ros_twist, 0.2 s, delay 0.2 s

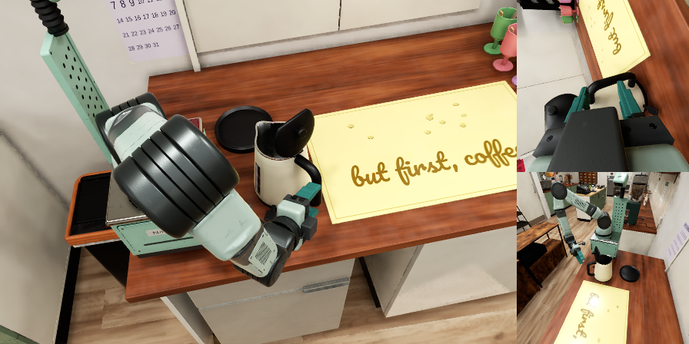R 317 -111 1074, 56 72 -41, -15 -40 -90, 52. Camera 210 -571 1819, 0 60 -80, 99 -13 -9

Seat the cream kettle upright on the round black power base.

twist: {linear: {x: -0.037, y: 0.060, z: -0.077}, angular: {x: 0.18, y: -0.03, z: -0.03}}
gripper: {position: 0.052}
